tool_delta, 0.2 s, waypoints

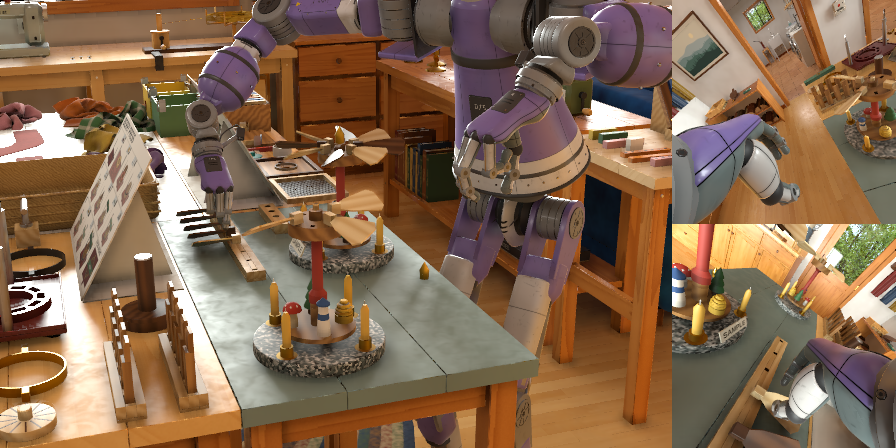R -246 627 1876, 0 100 0, 30 0 -95, 12, tips 15 28 124, 15 66 125, 6 43 74, -10 40 66. L 204 374 1244, -2 100 0, 88 2 47, 44, tips 15 -17 124, 23 -76 125, 7 -76 125, -10 -40 66. Base. Camera 701, -1 32 95, 100 2 0

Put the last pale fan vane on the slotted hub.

R508501506500500501502t500498500i499500500m500500499r500500500 L500500500t500500500r500500500
